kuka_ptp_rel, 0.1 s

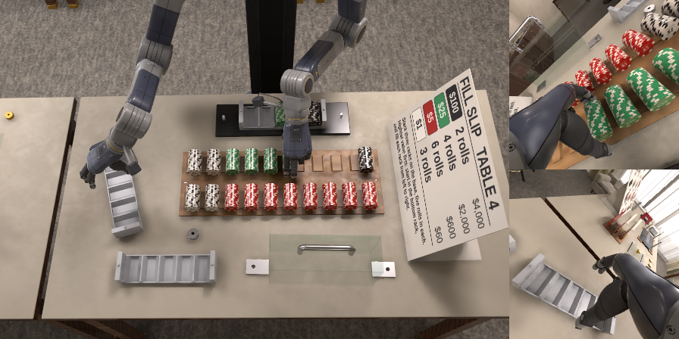R joints 43 34 -40 83 -13 -95 65, 512 -425 112, 0 0 -100, 29 -96 0, 92, tips 15 -7 125, 24 100 126, 6 100 125, -10 40 66, -21 39 60. L joints -8 -1 -25 101 -20 -70 35, 421 49 32, 0 -1 -100, -100 -1 0, 82, tips 15 2 124, 24 -95 125, 6 -95 125, -10 -40 66, -21 -39 60. Torso joints 684. Base. Camera 1061 -5 1303, -43 -3 -90, -1 100 -3

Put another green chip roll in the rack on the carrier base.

L: GRIP(74.8)
L: SET_thumb({thumb_x 0.0, thumb_y -3.0, thumb_z 0.0})
L: SET_index({index_x 0.0, index_y 3.0, index_z 0.0})
L: SET_middle({middle_x 0.0, middle_y 3.0, middle_z 0.0})
